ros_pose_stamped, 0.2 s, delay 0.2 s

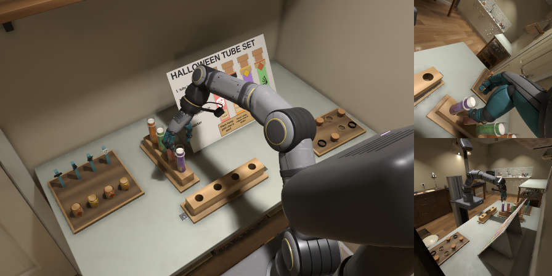R 538 38 180, 0 0 -100, -1 100 0, 44, tips 13 11 104, 20 67 106, 5 68 105. Base. Camera -75 363 960, 55 -38 -74, -57 -82 0
pose: {position: {x: 0.5377, y: 0.0384, z: 0.1804}, orientation: {x: -0.006, y: 1.000, z: 0.002, w: 0.000}}
gripper: {position: 0.0437}
thumb: {thumb_x: 0.0126, thumb_y: 0.0113, thumb_z: 0.1042}
index: {index_x: 0.0199, index_y: 0.0674, index_z: 0.1055}
middle: {middle_x: 0.0051, middle_y: 0.0677, middle_z: 0.1053}
base: {forward: 0.0000, left: 0.0000, turn_left: 0.000}

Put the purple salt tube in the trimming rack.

pose: {position: {x: 0.5361, y: 0.0407, z: 0.1521}, orientation: {x: -0.006, y: 1.000, z: 0.002, w: 0.000}}
gripper: {position: 0.0439}
thumb: {thumb_x: 0.0128, thumb_y: 0.0112, thumb_z: 0.1042}
index: {index_x: 0.0199, index_y: 0.0675, index_z: 0.1055}
middle: {middle_x: 0.0049, middle_y: 0.0673, middle_z: 0.1052}
base: {forward: 0.0000, left: 0.0001, turn_left: 0.000}
